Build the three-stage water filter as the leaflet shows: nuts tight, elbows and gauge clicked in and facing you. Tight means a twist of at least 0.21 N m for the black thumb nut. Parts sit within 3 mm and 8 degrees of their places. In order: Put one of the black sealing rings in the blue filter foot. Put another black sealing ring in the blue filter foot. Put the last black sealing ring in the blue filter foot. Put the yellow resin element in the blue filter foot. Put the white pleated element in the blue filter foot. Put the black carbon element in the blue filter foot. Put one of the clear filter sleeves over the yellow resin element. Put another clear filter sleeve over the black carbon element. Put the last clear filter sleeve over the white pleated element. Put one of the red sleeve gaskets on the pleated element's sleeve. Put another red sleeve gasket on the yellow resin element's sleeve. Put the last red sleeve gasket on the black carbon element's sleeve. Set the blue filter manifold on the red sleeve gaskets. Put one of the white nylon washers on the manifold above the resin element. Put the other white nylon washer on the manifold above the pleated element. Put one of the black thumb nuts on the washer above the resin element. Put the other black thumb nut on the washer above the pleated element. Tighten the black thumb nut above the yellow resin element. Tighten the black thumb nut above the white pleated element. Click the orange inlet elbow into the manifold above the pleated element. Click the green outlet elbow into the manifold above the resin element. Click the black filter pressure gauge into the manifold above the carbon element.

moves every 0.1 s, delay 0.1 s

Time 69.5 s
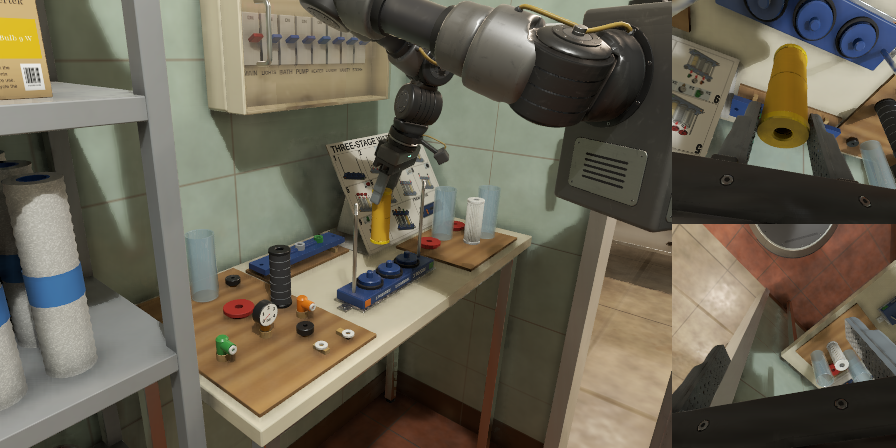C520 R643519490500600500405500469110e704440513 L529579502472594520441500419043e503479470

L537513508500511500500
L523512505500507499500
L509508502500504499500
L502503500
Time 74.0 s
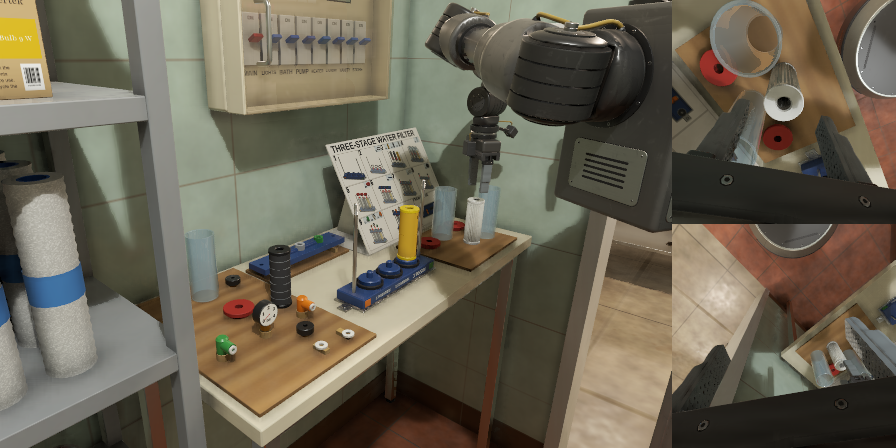C520 R643519490500600500405500469110e704440513 L592585549500600500512500401064e559494501

L500520500
L500524500
L500522500
L500519500
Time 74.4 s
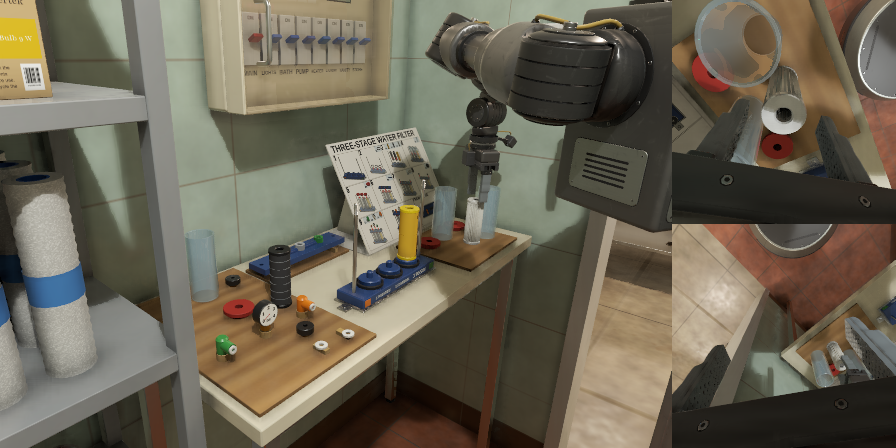C520 R643519491500600500405500469110e704441513 L592593549500600500512500401064e560500502

L500517500
L500510500
hold
hold
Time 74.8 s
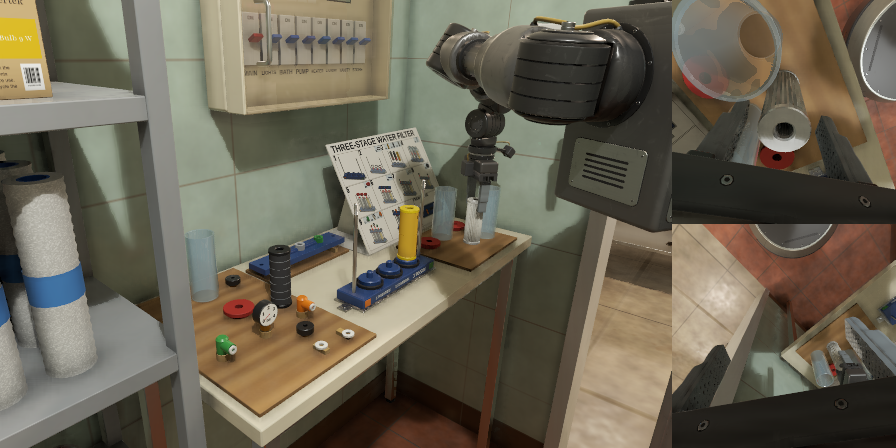C520 R643519490500600500405500469110e704440513 L592598549500600500512500401064e560503503

L500500500500500500471
hold
hold
hold
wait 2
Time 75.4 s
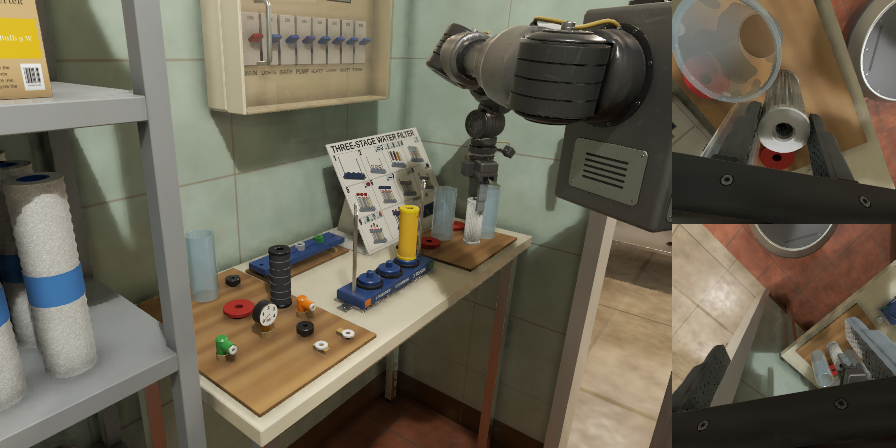C520 R643519490500600500405500469110e704441513 L592598549500600500512500401043e560503503

hold
L500499500500500500492
hold
hold
L500500499
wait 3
L499491499
L496482496
